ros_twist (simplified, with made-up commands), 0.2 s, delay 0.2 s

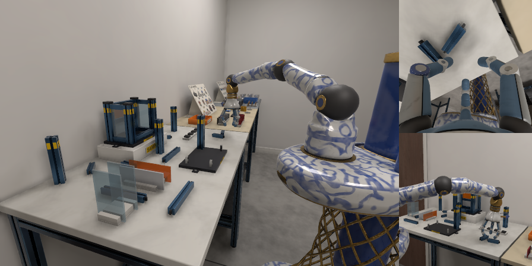R 256 -561 72, 0 13 -99, -100 8 1, 54, tips 0 -35 147, 30 18 147, -30 18 147. Base. Camera 538 603 355, -8 -96 -28, -100 8 1

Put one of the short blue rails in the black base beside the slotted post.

twist: {linear: {x: 0.000, y: 0.000, z: 0.000}, angular: {x: 0.00, y: 0.00, z: 0.00}}
gripper: {position: 0.054}
thumb: {thumb_x: 0.000, thumb_y: 0.000, thumb_z: 0.000}
index: {index_x: 0.000, index_y: 0.000, index_z: 0.000}
middle: {middle_x: 0.000, middle_y: 0.000, middle_z: 0.000}
cmd_vel: {linear: {x: 0.120, y: 0.020}, angular: {z: -0.15}}
